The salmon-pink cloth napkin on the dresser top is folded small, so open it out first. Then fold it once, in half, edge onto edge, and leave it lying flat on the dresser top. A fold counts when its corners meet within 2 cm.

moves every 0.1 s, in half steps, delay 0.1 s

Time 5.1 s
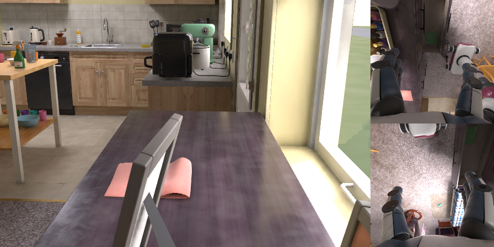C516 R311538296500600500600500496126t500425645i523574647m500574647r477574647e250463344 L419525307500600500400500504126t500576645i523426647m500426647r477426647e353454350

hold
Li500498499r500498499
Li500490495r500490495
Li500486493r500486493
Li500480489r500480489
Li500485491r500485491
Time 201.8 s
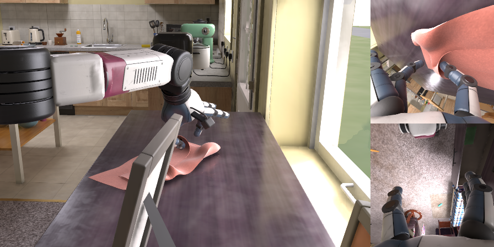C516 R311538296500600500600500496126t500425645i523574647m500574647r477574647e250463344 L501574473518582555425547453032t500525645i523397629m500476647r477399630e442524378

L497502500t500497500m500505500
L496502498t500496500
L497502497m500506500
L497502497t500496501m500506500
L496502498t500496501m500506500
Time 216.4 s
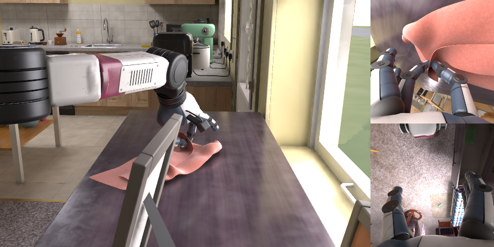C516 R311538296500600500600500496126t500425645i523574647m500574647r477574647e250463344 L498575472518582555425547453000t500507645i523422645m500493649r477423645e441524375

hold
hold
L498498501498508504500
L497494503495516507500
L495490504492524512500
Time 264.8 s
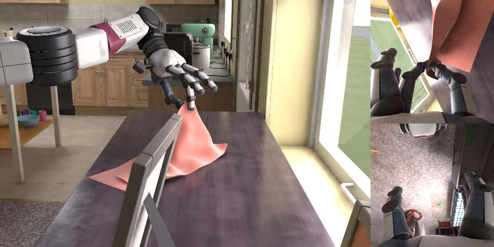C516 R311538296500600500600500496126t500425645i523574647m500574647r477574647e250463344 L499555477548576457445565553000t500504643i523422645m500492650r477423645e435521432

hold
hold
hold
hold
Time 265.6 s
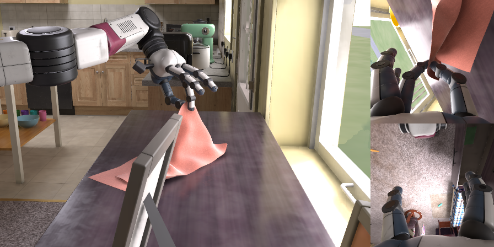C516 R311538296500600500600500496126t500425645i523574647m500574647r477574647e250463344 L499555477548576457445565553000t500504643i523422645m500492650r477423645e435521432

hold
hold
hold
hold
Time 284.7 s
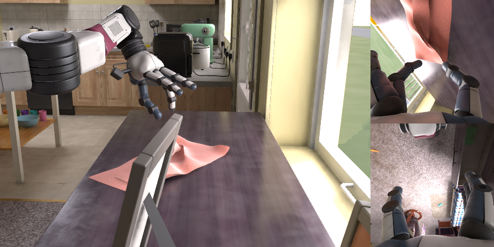C516 R311538296500600500600500496126t500425645i523574647m500574647r477574647e250463344 L485558483544586475438550561042t500530645i523397629m500471647r477397629e439523423

L515492453509460532500
L518498450509458532500
L519502448510458531500
L519504448509460529500
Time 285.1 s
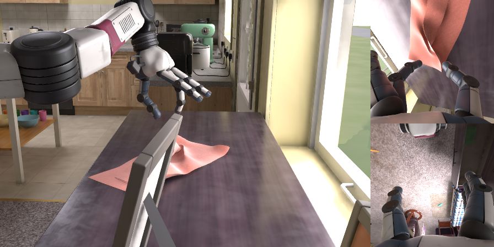C516 R311538296500600500600500496126t500425645i523574647m500574647r477574647e250463344 L488557473528596492413529540042t500530645i523397629m500471647r477397629e443523409

L518504453508464525500
L516504463508470522500
L512504471506478516500
L509504479505484512500
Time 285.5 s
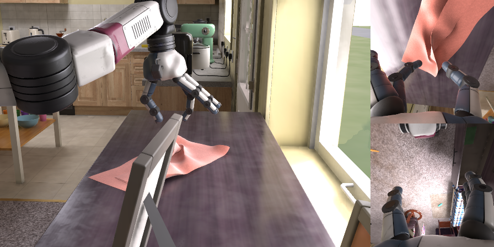C516 R311538296500600500600500496126t500425645i523574647m500574647r477574647e250463344 L491558464512599503402511518042t500530645i523397629m500471647r477397629e444524399

L504502489
hold
hold
L499506496504494502500t500496500m500504500
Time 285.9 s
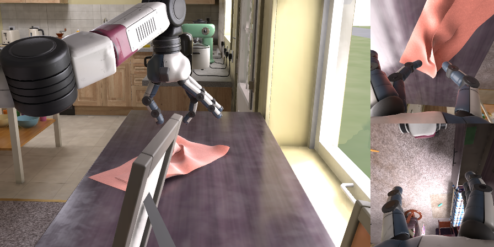C516 R311538296500600500600500496126t500425645i523574647m500574647r477574647e250463344 L492558462508600505401507513042t500530645i523397629m500471647r477397629e444524397

L498512488508490504500t500495500m500505500
L497518481514486504500t500495500m500505500
L496522480518482503500t500495500m500505500
L498524479519480504500t500497499i500500501m500504499
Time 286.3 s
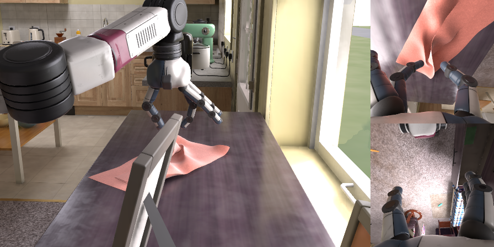C516 R311538296500600500600500496126t500425645i523574647m500574647r477574647e250463344 L491561460505599513400504506033t500526645i523397629m500476647r477397629e444526392

L498524479521482506500t500493498i500502502m500511497r500502502
L497522481518484506500t500497499i500501501m500504499r500501500
L497518484514486504500t500493498i500504504m500509497r500502502
L497512490510490502500t500501501i500499499m500496502r500498498
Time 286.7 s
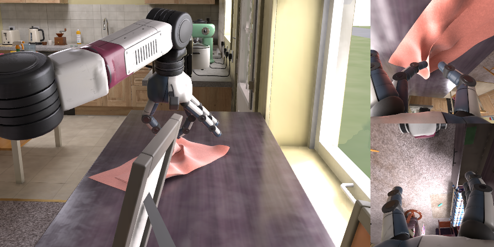C516 R311538296500600500600500496126t500425645i523574647m500574647r477574647e250463344 L490566456499597526400501493021t500521644i523399630m500483645r477399631e443528381

L499508493507494502500
L499504496504496502500r500497497e499494490
hold
Li500497498r500497497
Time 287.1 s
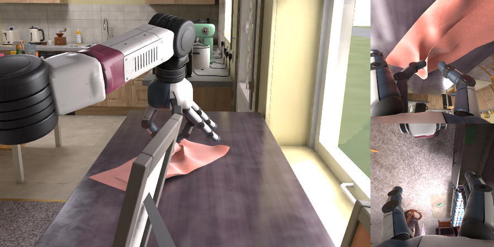C516 R311538296500600500600500496126t500425645i523574647m500574647r477574647e250463344 L490567455497595530401501488024t500522645i523401632m500480647r477399631e442529377

hold
L501502502i500496496
L501510502i500498498
L501516504
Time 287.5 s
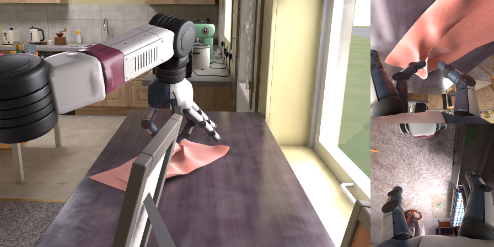C516 R311538296500600500600500496126t500425645i523574647m500574647r477574647e250463344 L490568455497595530401500488025t500522645i523398630m500479647r477399631e442528377

L500520506
L498522507
L500520506
L500516506
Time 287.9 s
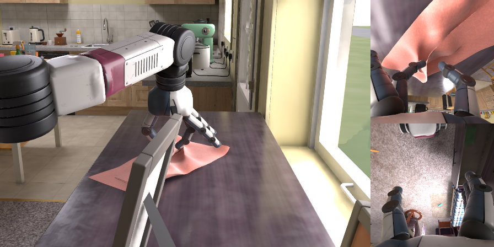C516 R311538296500600500600500496126t500425645i523574647m500574647r477574647e250463344 L490572456497595530401500488025t500522645i523397629m500479647r477399631e442529378

L500512503
L500508503
hold
hold
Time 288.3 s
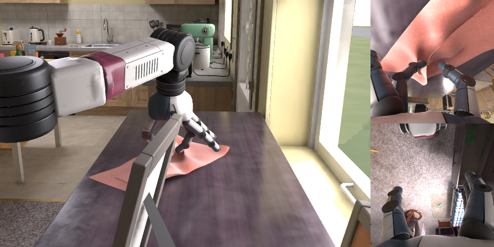C516 R311538296500600500600500496126t500425645i523574647m500574647r477574647e250463344 L490574457497595530401500488025t500522645i523397629m500479647r477399631e442529378

hold
L503500500t500495500m500505500r500498498
L504500499
L506500500m500505500
Lt500495500m500506500
L504500502t500496500m500505500
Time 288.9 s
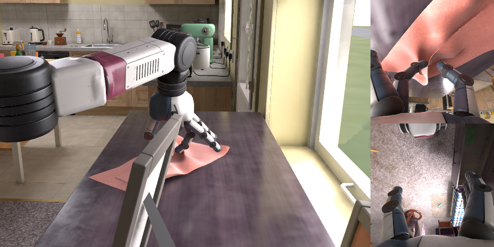C516 R311538296500600500600500496126t500425645i523574647m500574647r477574647e250463344 L491574457497595530401500489017t500518645i523397629m500484647r477400632e442529378

L506500500t500496500m500506500
L506500500t500495500m500506500
L506500500m500506500
L504500502t500496500m500506499
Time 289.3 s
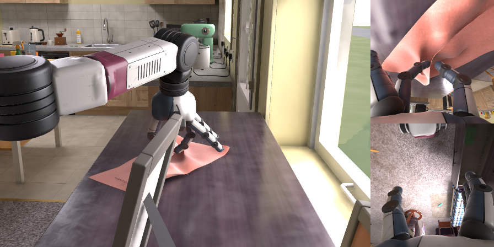C516 R311538296500600500600500496126t500425645i523574647m500574647r477574647e250463344 L492574457497595530401500489006t500514645i523397629m500490647r477400632e442529379

L504500502t500495500m500506499
Lm500506500
Lt500495500
Lt500494499m500506499
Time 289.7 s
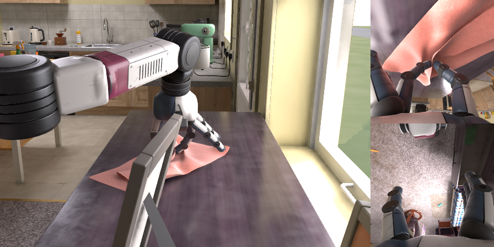C516 R311538296500600500600500496126t500425645i523574647m500574647r477574647e250463344 L492574457497595530401500488000t500511646i523397629m500494648r477400632e442528380

Lt500494498i500501501m500509496
Lt500487495i500505504m500518491r500501500
Lt500482491i500506505m500526485r500504503
Li500506505m500527485r500506505
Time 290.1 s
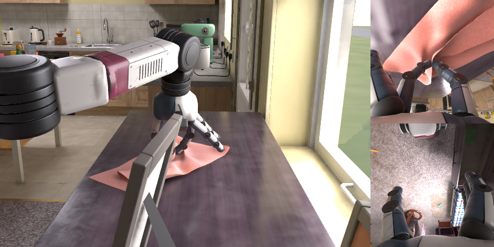C516 R311538296500600500600500496126t500425645i523574647m500574647r477574647e250463344 L492574457497595530401500488000t500510646i523400631m500494648r477402633e442528380

Lt500482491i500506505r500505503
Li500506505m500527485r500503502
Li500507505r500502502
Li500507504r500506504
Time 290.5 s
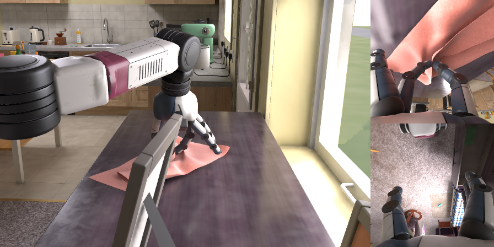C516 R311538296500600500600500496126t500425645i523574647m500574647r477574647e250463344 L492574457497595530401500489000t500510646i523407637m500494648r477409639e442528380

Li500505503r500504503
L500498500500502500500i500506503r500501501
L496492501496510501500i500507504
L491486502491518502500
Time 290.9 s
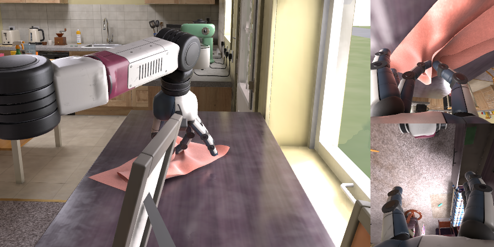C516 R311538296500600500600500496126t500425645i523574647m500574647r477574647e250463344 L492574457497595530400500490000t500510646i523414641m500494648r477414642e442528380

L487480503488526502500i500505503
L487476503487532500500
L487474503487532500500
L484478503486532499500
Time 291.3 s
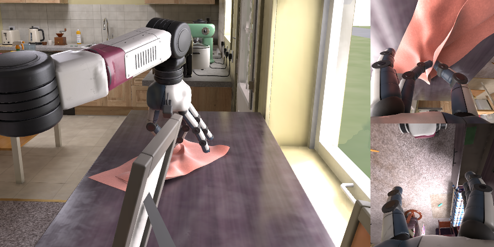C516 R311538296500600500600500496126t500425645i523574647m500574647r477574647e250463344 L490569457502598522401499510000t500510646i523420645m500494648r477413641e443528381

L481482505483532496500i500500499
L481486508482530491500
L481490508483528489500
L481494508481528484500i500501501
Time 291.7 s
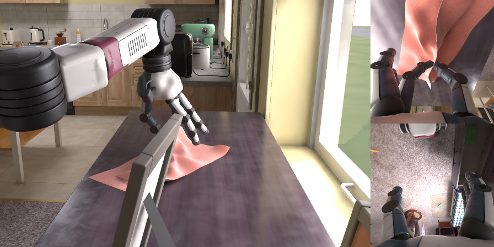C516 R311538296500600500600500496126t500425645i523574647m500574647r477574647e250463344 L486566458510599509405506532000t500510646i523421644m500495648r477413641e443527385

L481496508482526481500
L479498510482524481500i500502501
L480500507482524481500
L481502508480522480500
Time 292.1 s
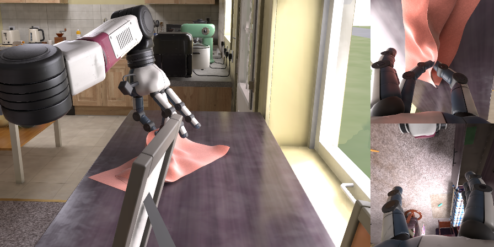C516 R311538296500600500600500496126t500425645i523574647m500574647r477574647e250463344 L482565460523597493415523547000t500509646i523422645m500495648r477413641e444526389

L481506508481520477500
L479508510481520477500
L479512510478518477500
L481516508478516477500
